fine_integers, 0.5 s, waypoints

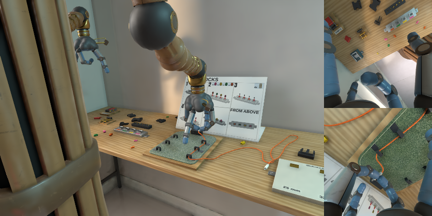R 533 -260 56, 5 -1 -100, 24 97 0, 0, tips 0 -9 163, 140 0 160, 0 10 163, -68 0 179. L 578 341 344, 0 0 -100, 0 -100 0, 195, tips 0 110 179, 144 0 159, 0 -110 179, 26 0 114. Base. Camera -325 -431 419, 89 36 -27, 36 -93 -8
53343,-26001,5600,3722,30667,-128,0,0,-890,16288,14029,1,16038,32,1014,16295,-6795,22,17902,57769,34115,34367,31408,1,-32,19540,0,10995,17877,14442,0,15908,-1,-10986,17877,2600,1,11386,0,0,0

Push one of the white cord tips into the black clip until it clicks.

53843,-25366,4751,3722,30660,-124,0,0,10,15494,13983,1,16068,31,-371,15204,-6866,22,17947,57772,34099,34368,31406,6,-17,19540,0,10978,17881,14639,0,15761,-1,-10987,17877,2606,1,11356,0,13,3
